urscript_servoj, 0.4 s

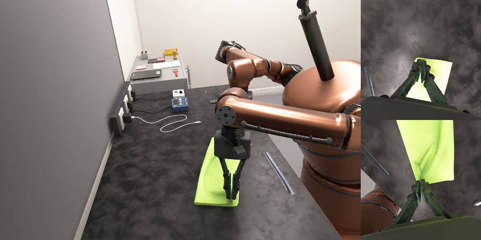R joints 140 35 -74 101 116 -92 26, 587 121 42, 0 -1 -100, 95 -31 0, 2. L joints 145 91 -106 89 -79 98 -85, 685 415 43, 6 18 -98, 95 -31 0, 2. Torso joints 26. Camera 812 932 580, 0 -88 -48, -99 6 -10
servoj([2.4395, 0.6040, -1.2834, 1.7610, 2.0311, -1.6106, 0.4596]) # right
rq_move(250) # right
servoj([2.5277, 1.5888, -1.8459, 1.5494, -1.3729, 1.7058, -1.4767]) # left
rq_move(251) # left
set_torso([0.026])

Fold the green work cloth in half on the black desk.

servoj([2.4221, 0.6049, -1.2887, 1.7863, 2.0160, -1.5893, 0.4749]) # right
rq_move(200) # right
servoj([2.5048, 1.6048, -1.8449, 1.5627, -1.3611, 1.6835, -1.4785]) # left
rq_move(201) # left
